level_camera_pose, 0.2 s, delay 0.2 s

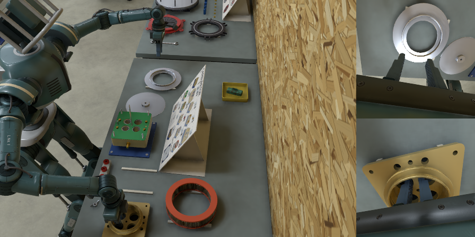R -228 1176 710, 7 100 -1, 10 0 99, 14. L -111 1047 1624, -2 98 -17, -10 -18 -98, 43. Base. Camera 2019, -1 68 73, 100 1 0
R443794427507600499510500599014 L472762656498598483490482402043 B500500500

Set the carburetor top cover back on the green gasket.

R443791427508600499510500600000
